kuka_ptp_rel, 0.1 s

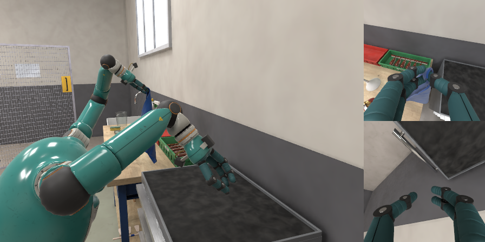R joints 132 109 -81 109 81 -91 -24, 495 -485 1176, 55 -33 -77, 60 79 9, 27, tips 0 -23 145, 12 22 146, -12 22 146. L joints 147 89 -57 109 -92 114 -32, 425 314 1368, 77 19 -61, 22 -97 -2, 0, tips 0 8 146, 12 -5 147, -12 -2 147. Torso joints 424. Camera 203 -1064 1469, 28 94 -19, 96 -29 -2

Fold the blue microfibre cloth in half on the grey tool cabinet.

R: PTP_REL {A1 0.10, A2 0.02, A3 0.09, A4 0.01, A5 0.02, A6 -0.12, A7 -0.01}
R: GRIP(27.7)
L: PTP_REL {A1 1.60, A2 -2.17, A3 -0.78, A4 -1.61, A5 1.04, A6 -1.43, A7 -2.02}
